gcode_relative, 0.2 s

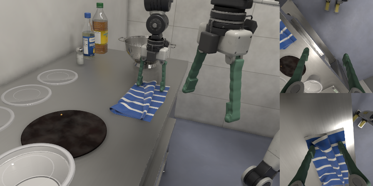R 469 -455 20, 1 -1 -100, -65 76 -1, 85. L 586 -28 184, 0 0 -100, 0 100 0, 124. Camera 949 301 421, -44 -78 -45, -88 46 7

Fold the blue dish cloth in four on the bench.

T1 G91 G1 X-0.5 Y-0.1 Z-3.1
T2 G91 G1 X0.0 Y-0.1 Z0.0
